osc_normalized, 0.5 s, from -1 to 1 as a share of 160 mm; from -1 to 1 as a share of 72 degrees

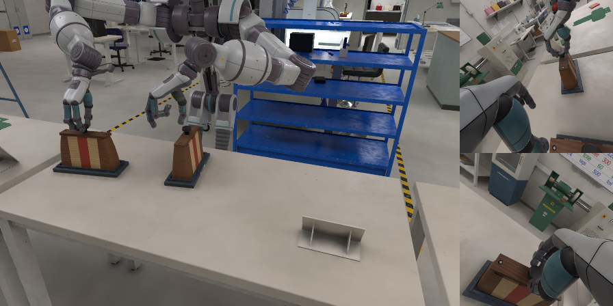R 766 -146 184, -1 1 -100, 100 9 -1, 25, tips 21 35 153, 34 81 154, 9 80 154. L 745 196 235, 0 0 -100, -66 76 0, 46, tips 21 -13 152, 22 -103 153, 9 -54 92. Base. Camera 1639 748 627, -84 -31 -44, -35 94 1

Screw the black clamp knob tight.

[0.006, 0.000, 0.003, -0.001, -0.004, -0.753, 0.83, 0.000, 0.000, 0.000, 0.000, 0.000, 0.000, 0.000, 0.000, 0.000, 0.000, 0.000, 0.000, 0.000, 0.000, 0.000, 0.23, 0.000, 0.000, 0.000, 0.000, 0.000, 0.000, 0.000, 0.000, 0.000, 0.000, 0.000, 0.000]
